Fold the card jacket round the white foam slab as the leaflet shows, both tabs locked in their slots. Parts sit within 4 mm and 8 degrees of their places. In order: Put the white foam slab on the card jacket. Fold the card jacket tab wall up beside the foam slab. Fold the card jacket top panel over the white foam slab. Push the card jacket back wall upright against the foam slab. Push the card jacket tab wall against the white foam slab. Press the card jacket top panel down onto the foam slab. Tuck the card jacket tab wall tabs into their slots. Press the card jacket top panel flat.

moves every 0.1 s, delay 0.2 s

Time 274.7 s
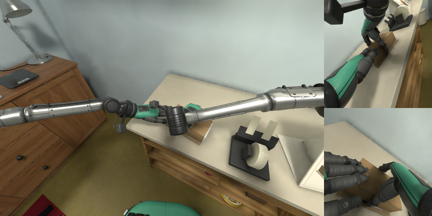C548 R530605325513598517560479577091t514493624i524600625m506598627r489543556l478542551e587533282 L496611322528596499409527469032t556396574i527356594m504343597r482352593l461380588e392546271

R497502496 L500501498i500502504m500506506r500506507
R498502497 L500501498i500501502m500506506r500506507
Ri500495501m500497500 L500501498i500499500m499506506r500506506
Ri500495502 L499501498i500499499m499506506r500505506
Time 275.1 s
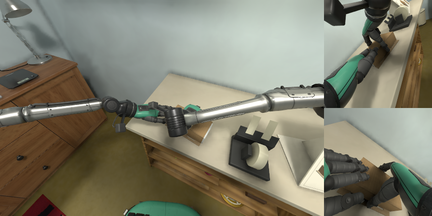C548 R529605323513598517560479577096t514491624i523605624m506601626r489543556l478542551e586534282 L496610321528596499408526470030t556396574i527357597m505345600r482354596l461379588e392545271

Rt499501500i500494502m500496500 Lm499506506
Lm499506506
Rt499502500i500493502m500496501 Lm499506506
Ri501493502 Lm499506506r499503503
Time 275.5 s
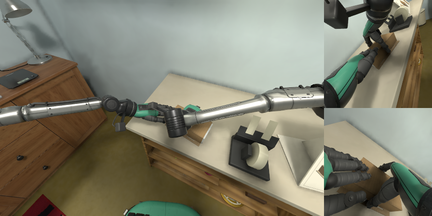C548 R529605323513598517560479577096t514490624i523604625m506600626r489543556l478542551e586534283 L496609321528596498408526470029t556396574i527357597m504348602r483356599l461379588e392545271

Ri501493502 L499504498
Ri501493502 L499503498m499505506
Ri500493502m501497500
Rt500502500i500493502 L499502498r500502501
